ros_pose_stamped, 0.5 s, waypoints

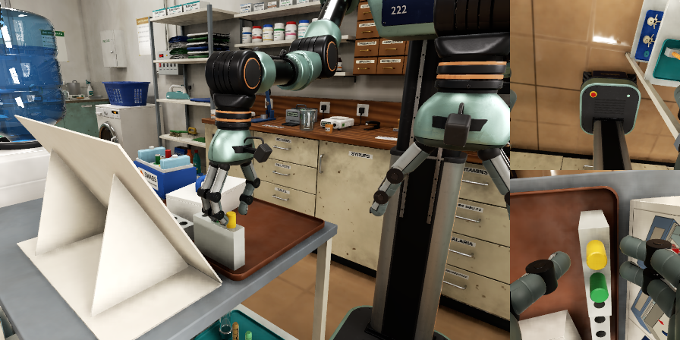R 629 -189 969, 5 0 -100, 99 -10 5, 40, tips 0 -29 145, 12 28 146, -12 28 146. L 619 132 1038, 0 0 -100, 0 -100 0, 126, tips 0 75 145, 12 -74 147, -12 -74 147. Base. Camera 1034 164 1201, -77 -57 -28, -60 80 0
right_pose: {position: {x: 0.6291, y: -0.1887, z: 0.9694}, orientation: {x: 0.742, y: 0.670, z: 0.017, w: 0.019}}
right_gripper: {position: 0.0397}
right_thumb: {thumb_x: 0.0000, thumb_y: -0.0288, thumb_z: 0.1447}
right_index: {index_x: 0.0115, index_y: 0.0279, index_z: 0.1458}
right_middle: {middle_x: -0.0115, middle_y: 0.0281, middle_z: 0.1459}
left_pose: {position: {x: 0.6185, y: 0.1315, z: 1.0375}, orientation: {x: -1.000, y: 0.000, z: 0.001, w: 0.001}}
left_gripper: {position: 0.1261}
left_thumb: {thumb_x: 0.0000, thumb_y: 0.0751, thumb_z: 0.1454}
left_index: {index_x: 0.0115, index_y: -0.0741, index_z: 0.1465}
left_middle: {middle_x: -0.0115, middle_y: -0.0741, middle_z: 0.1465}
base: {forward: 0.0000, left: 0.0000, turn_left: 0.000}

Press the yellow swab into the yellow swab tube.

right_pose: {position: {x: 0.6296, y: -0.1885, z: 0.9620}, orientation: {x: 0.742, y: 0.670, z: 0.018, w: 0.019}}
right_gripper: {position: 0.0269}
right_thumb: {thumb_x: 0.0000, thumb_y: -0.0218, thumb_z: 0.1447}
right_index: {index_x: 0.0115, index_y: 0.0216, index_z: 0.1457}
right_middle: {middle_x: -0.0115, middle_y: 0.0218, middle_z: 0.1458}
left_pose: {position: {x: 0.6185, y: 0.1315, z: 1.0376}, orientation: {x: -1.000, y: 0.000, z: 0.001, w: 0.001}}
base: {forward: 0.0000, left: 0.0002, turn_left: 0.000}
